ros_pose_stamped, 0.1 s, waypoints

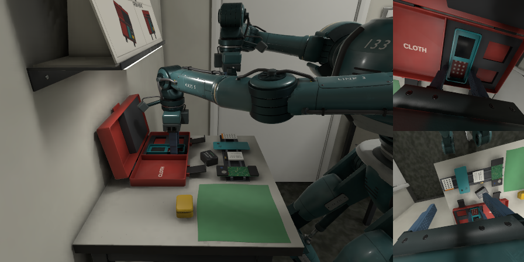R 401 -115 180, 0 0 -100, 0 100 0, 110. L 563 -62 30, 0 0 -100, 0 -100 0, 49. Base. Camera 479 592 378, 2 -91 -42, -100 -2 -1
right_pose: {position: {x: 0.4006, y: -0.1146, z: 0.1797}, orientation: {x: 0.000, y: 1.000, z: 0.000, w: 0.000}}
right_gripper: {position: 0.1100}
left_pose: {position: {x: 0.5632, y: -0.0621, z: 0.0297}, orientation: {x: 1.000, y: 0.000, z: 0.000, w: 0.001}}
left_gripper: {position: 0.0492}
base: {forward: 0.0000, left: 0.0000, turn_left: 0.000}

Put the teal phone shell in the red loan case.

left_pose: {position: {x: 0.5636, y: -0.0623, z: 0.0276}, orientation: {x: 1.000, y: 0.000, z: 0.000, w: 0.001}}
left_gripper: {position: 0.0444}
base: {forward: 0.0005, left: -0.0001, turn_left: 0.000}
